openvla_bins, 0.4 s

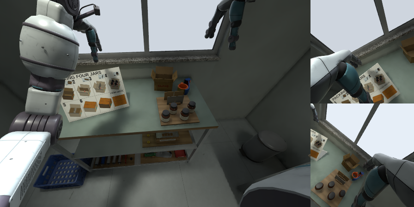R 254 -255 441, 0 70 72, -25 -69 68, 119, tips 21 -14 152, 30 130 154, 6 130 155. L -308 -266 590, 0 70 72, 25 69 -68, 119, tips 21 14 152, 30 -130 154, 6 -130 154. Base. Head -14 46. Camera 1499, 0 -70 -71

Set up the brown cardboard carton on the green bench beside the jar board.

128 128 128 128 128 128 255 128 128 128 128 128 128 128 128 128 128 128 128 128 128 128 255 128 128 128 128 128 128 128 128 128 129 128 128 128 128
